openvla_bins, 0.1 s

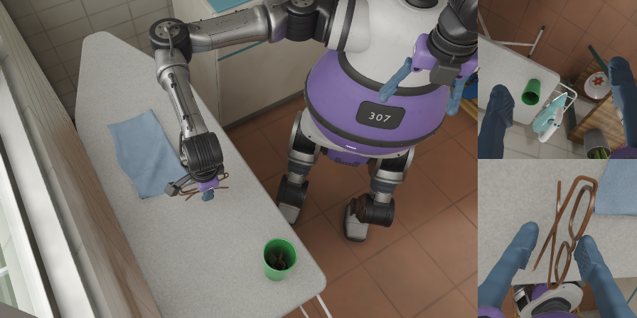R -86 66 983, -7 38 92, -36 -87 34, 40. L 313 -104 691, 0 52 85, 97 21 -13, 100. Camera 1829, 0 -52 -85

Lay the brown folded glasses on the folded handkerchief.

120 123 131 127 135 140 31 128 128 128 128 128 128 255
